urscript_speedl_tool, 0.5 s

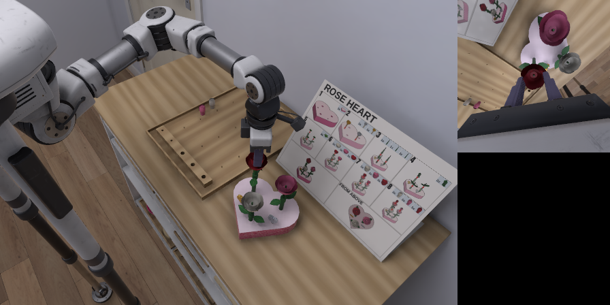R 71 654 550, 0 100 0, -3 0 -100, 38. Base. Camera 858, 0 76 65, 100 0 0

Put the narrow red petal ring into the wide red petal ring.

speedl(in_tool([0.000, 0.001, 0.006, 0.00, 0.00, 0.00]), a=5)
rq_move(142)
set_base([0.000, 0.000, 0.000])
